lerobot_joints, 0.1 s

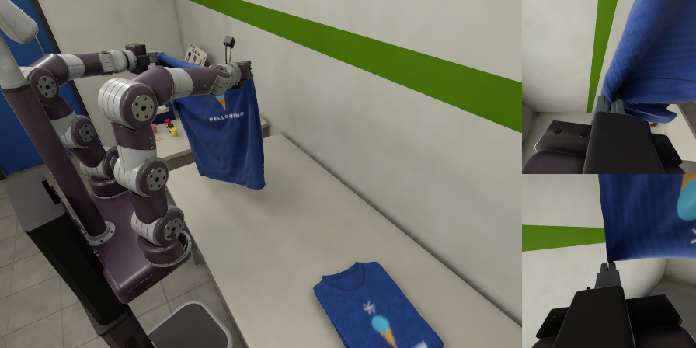R joints -13 2 -6 111 116 16 51, 545 -17 683, 87 46 -18, -49 85 -17, 2. L joints 34 -19 -10 134 -79 -22 -16, 419 331 681, 96 20 -17, -17 -4 -98, 7. Torso joints 830. Base. Camera -102 -788 1034, 52 58 -63, 72 -69 -5
{"right_j1.pos": -13.3, "right_j2.pos": 1.8, "right_j3.pos": -5.5, "right_j4.pos": 111.3, "right_j5.pos": 115.5, "right_j6.pos": 16.2, "right_j7.pos": 50.8, "right_grip.pos": 2, "left_j1.pos": 34.2, "left_j2.pos": -18.9, "left_j3.pos": -10.0, "left_j4.pos": 134.2, "left_j5.pos": -78.8, "left_j6.pos": -22.3, "left_j7.pos": -16.2, "left_grip.pos": 7, "t1.pos": 829.5, "forward.pos": 0.0, "left.pos": 0.0, "turn_left.pos": 0.0}

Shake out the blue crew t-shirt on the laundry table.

{"right_j1.pos": -13.3, "right_j2.pos": 1.7, "right_j3.pos": -5.5, "right_j4.pos": 111.4, "right_j5.pos": 115.6, "right_j6.pos": 16.3, "right_j7.pos": 50.7, "right_grip.pos": 1, "left_j1.pos": 34.2, "left_j2.pos": -18.9, "left_j3.pos": -10.0, "left_j4.pos": 134.3, "left_j5.pos": -78.7, "left_j6.pos": -22.3, "left_j7.pos": -16.3, "left_grip.pos": 0, "t1.pos": 829.6, "forward.pos": 20.3, "left.pos": 7.3, "turn_left.pos": 6.9}
